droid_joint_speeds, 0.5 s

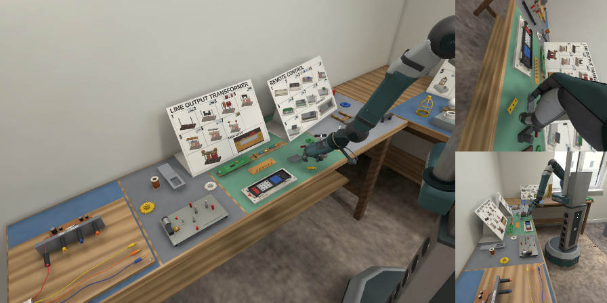R joints -88 45 115 -25 -40, 88 557 45, 39 21 -90, -48 88 0, 16, tips 15 25 124, 16 69 125, 6 43 74. Torso joints 646. Base. Camera -799 308 785, 63 48 -61, 57 -82 -6

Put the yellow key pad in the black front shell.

[-0.02, 0.11, -0.01, -0.09, 0.01, 0.83, 0.000, 0.000, 0.000, 0.000, 0.000, 0.000, 0.000, 0.000, 0.000, 0.000, 0.000, 0.000, 0.000]
